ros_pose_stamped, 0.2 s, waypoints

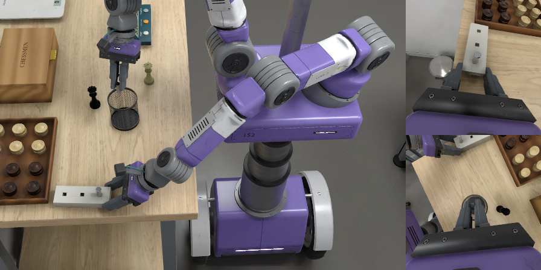R 44 -463 162, 42 -12 -90, -27 -96 1, 12. L 301 -491 21, -5 -74 -67, -100 7 0, 49. Camera 1017 -335 1251, -59 6 -81, 6 100 3
right_pose: {position: {x: 0.0445, y: -0.4634, z: 0.1624}, orientation: {x: 0.966, y: -0.131, z: 0.222, w: 0.033}}
right_gripper: {position: 0.0124}
left_pose: {position: {x: 0.3011, y: -0.4906, z: 0.0215}, orientation: {x: 0.623, y: -0.669, z: 0.276, w: 0.297}}
left_gripper: {position: 0.0493}

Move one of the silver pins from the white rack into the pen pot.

right_pose: {position: {x: 0.0354, y: -0.4576, z: 0.1604}, orientation: {x: 0.967, y: -0.123, z: 0.220, w: 0.027}}
right_gripper: {position: 0.0001}
left_pose: {position: {x: 0.3013, y: -0.4907, z: 0.0217}, orientation: {x: 0.623, y: -0.669, z: 0.276, w: 0.297}}
left_gripper: {position: 0.0394}
